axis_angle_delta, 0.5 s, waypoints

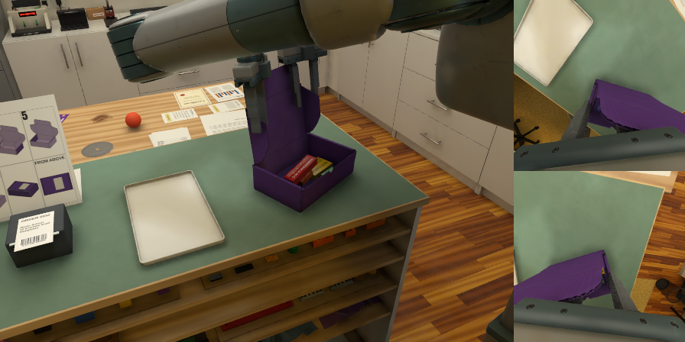R 648 -64 197, -15 -4 -99, -19 -98 6, 45. L 599 128 197, -15 -4 -99, 63 -77 -6, 44. Base. Camera -184 626 662, 71 -44 -55, -54 -84 -3

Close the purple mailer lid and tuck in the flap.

right position: -0.2 0.7 0.0; rotation: -0.04 0.01 -1.00 1.9; gripper: 4.7
left position: 0.2 -0.6 0.0; rotation: 0.10 0.02 0.99 2.1; gripper: 4.7
